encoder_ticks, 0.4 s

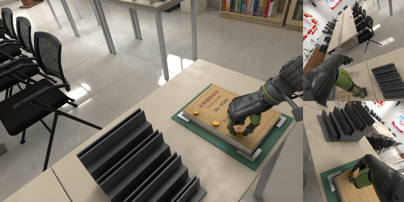R joints 82 89 -121 133 -151 34 -128, 329 -293 56, 0 1 -100, 93 38 0, 5, tips 15 34 124, 15 62 125, 6 44 65, -10 42 58, -21 41 53. L joints 112 7 -53 70 61 -115 51, 515 29 540, 0 0 -100, -100 0 0, 96, tips 15 12 123, 21 -106 124, 4 -106 125, -13 -107 122, -28 -104 102. Torso joints 431. Camera 270 132 567, 49 -57 -66, -83 -53 -16
2978,3056,677,3564,325,2432,596,5,15,34,124,15,62,125,6,44,65,-10,42,58,-21,41,53,3317,2132,1441,2840,2743,740,2625,96,15,12,123,21,-106,124,4,-106,125,-13,-107,122,-28,-104,102,431

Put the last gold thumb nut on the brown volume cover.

2974,3053,675,3561,314,2430,605,0,16,38,123,16,57,124,6,44,66,-10,42,58,-21,41,53,3317,2132,1441,2840,2743,740,2625,96,15,12,123,21,-106,124,4,-106,125,-13,-107,122,-28,-104,102,431
